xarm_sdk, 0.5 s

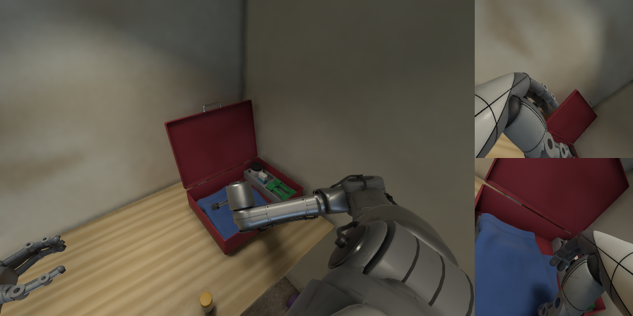R 521 -433 980, -1 -22 -97, 81 -58 12, 63, tips 12 11 134, 25 91 135, 7 91 136, -11 92 132. L 555 90 1169, -7 -100 0, -100 7 -3, 59, tips 12 -13 134, 25 -88 136, 7 -88 135, -11 -89 132. Base. Head -41 36. Camera 121 -59 1598, 61 -54 -58, -66 -75 0
right.set_servo_cartesian([520.6, -433.4, 979.8, 172.8, 10.8, 53.2])
right.set_gripper_position(519)
right.move_thumb(12.1, 11.3, 134.0)
right.move_index(24.6, 90.6, 135.4)
right.move_middle(6.9, 91.0, 135.6)
right.move_ring(-11.5, 91.5, 131.6)
left.set_servo_cartesian([555.4, 89.9, 1169.1, -87.2, -88.1, 173.2])
left.set_gripper_position(483)
left.move_thumb(12.4, -13.2, 134.3)
left.move_index(25.0, -88.4, 135.5)
left.move_middle(6.7, -88.5, 135.4)
left.move_ring(-11.1, -88.8, 131.5)
base.move(0.0, 0.0, 0.0)
head.move(-41.3, 35.5)

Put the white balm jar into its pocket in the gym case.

right.set_servo_cartesian([476.2, -346.9, 970.2, 171.7, 13.9, 68.1])
right.set_gripper_position(524)
right.move_thumb(11.7, 10.7, 133.9)
right.move_index(24.6, 90.8, 135.4)
right.move_middle(6.9, 91.2, 135.6)
right.move_ring(-11.5, 91.7, 131.6)
left.set_servo_cartesian([555.4, 90.3, 1168.9, -88.8, -88.1, 174.8])
left.set_gripper_position(484)
left.move_thumb(12.8, -13.0, 134.4)
left.move_index(25.0, -88.3, 135.5)
left.move_ring(-11.1, -89.0, 131.5)
head.move(-41.2, 35.5)
